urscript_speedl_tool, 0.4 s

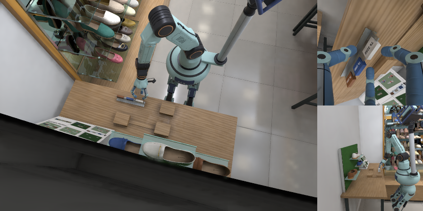R -141 1205 515, -12 88 -46, -22 -47 -85, 50, tips 0 -36 145, 27 16 145, -27 16 145. Base. Camera 1291, -1 94 34, 100 1 0

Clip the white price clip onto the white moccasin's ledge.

speedl(in_tool([0.001, -0.018, 0.074, 0.00, 0.00, 0.00]), a=5)
rq_move(136)
set_thumb([0.000, -0.005, 0.001])
set_index([0.008, 0.004, 0.001])
set_middle([-0.008, 0.005, 0.001])
set_base([0.000, 0.000, 0.000])
